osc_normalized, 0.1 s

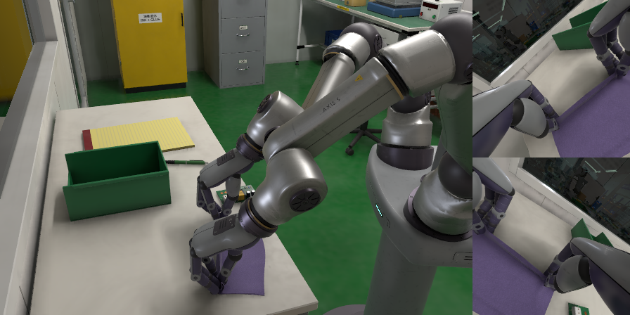R 529 279 26, 0 3 -100, 99 17 0, 0, tips 16 46 137, 23 58 139, 6 57 138, -12 55 134. L 514 450 25, 1 -3 -100, -100 0 -1, 0, tips 17 -44 137, 23 -58 139, 5 -54 138, -12 -54 134. Camera 444 987 568, 6 -87 -49, -100 -7 0

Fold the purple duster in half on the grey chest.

[0.000, 0.000, 0.000, 0.000, 0.000, 0.000, 0.90, 0.000, -0.050, 0.012, 0.000, 0.002, -0.006, 0.000, 0.021, 0.007, -0.001, -0.009, 0.000, 0.000, 0.000, 0.000, 0.000, 0.000, 0.000, 0.88, 0.000, 0.050, 0.006, 0.006, -0.039, 0.007, 0.000, -0.022, -0.001, -0.001, -0.030, 0.000]
